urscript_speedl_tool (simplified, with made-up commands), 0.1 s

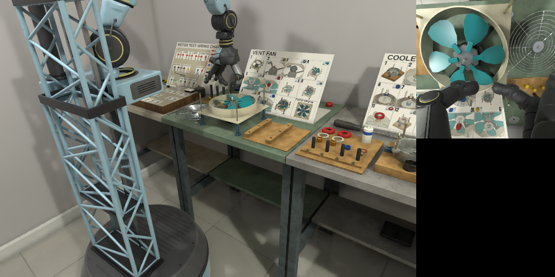R 67 370 1263, 3 100 3, -67 0 74, 24, tips 0 -24 158, 30 124 158, 0 23 160, -30 120 161. Camera 1322, -4 45 89, 100 8 0

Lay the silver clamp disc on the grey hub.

speedl(in_tool([-0.189, 0.164, -0.024, -0.10, -0.02, -0.85]), a=5)
rq_move(210)
set_thumb([0.000, 0.000, 0.000])
set_index([0.000, 0.000, 0.000])
set_middle([0.000, 0.000, 0.000])
set_ring([0.000, 0.013, -0.019])
